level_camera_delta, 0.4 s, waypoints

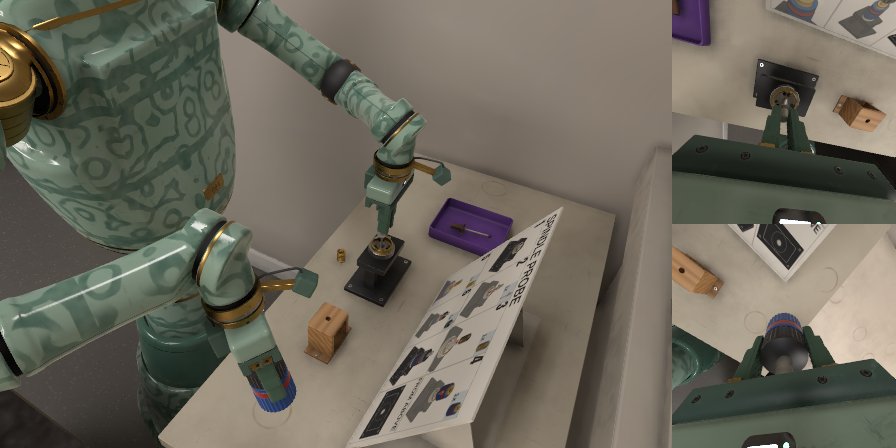R -79 565 338, 23 97 -12, 37 -20 -91, 52. L 103 606 681, -1 100 1, -48 0 -88, 11. Base. Camera 755, 1 67 75, 100 -1 0

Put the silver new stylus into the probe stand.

R500499500500500500490 L500520500500500500496 B500500500
